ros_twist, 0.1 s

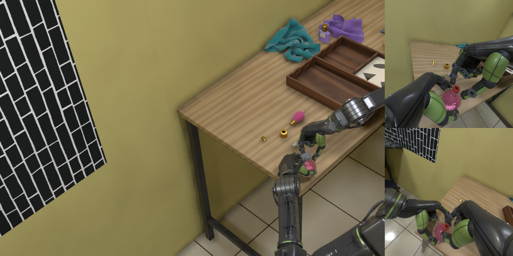R 476 25 86, -5 31 -95, 99 15 0, 12, tips 15 28 124, 16 66 126, 6 43 74, -10 40 67, -22 39 59. L 478 34 35, -13 -78 -62, -99 17 0, 49, tips 15 -14 124, 24 -77 125, 6 -80 125, -10 -43 56, -22 -42 51. Base. Camera -341 1044 1484, 59 -42 -69, -66 -74 -12

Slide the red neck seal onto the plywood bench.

right_twist: {linear: {x: -0.003, y: 0.000, z: -0.021}, angular: {x: 0.00, y: 0.00, z: 0.00}}
right_gripper: {position: 0.012}
right_thumb: {thumb_x: 0.000, thumb_y: 0.000, thumb_z: 0.000}
right_index: {index_x: 0.000, index_y: 0.000, index_z: 0.000}
right_middle: {middle_x: 0.000, middle_y: 0.000, middle_z: 0.000}
right_ring: {ring_x: 0.000, ring_y: 0.000, ring_z: 0.000}
right_little: {little_x: 0.000, little_y: 0.000, little_z: 0.000}
left_twist: {linear: {x: 0.000, y: 0.000, z: 0.000}, angular: {x: 0.00, y: 0.00, z: 0.00}}
left_gripper: {position: 0.034}
left_thumb: {thumb_x: 0.000, thumb_y: 0.000, thumb_z: 0.000}
left_index: {index_x: 0.000, index_y: 0.000, index_z: 0.000}
left_middle: {middle_x: 0.000, middle_y: 0.000, middle_z: 0.000}
left_ring: {ring_x: 0.000, ring_y: 0.000, ring_z: 0.000}
left_little: {little_x: 0.000, little_y: 0.000, little_z: 0.000}
cmd_vel: {linear: {x: 0.000, y: 0.000}, angular: {z: 0.00}}
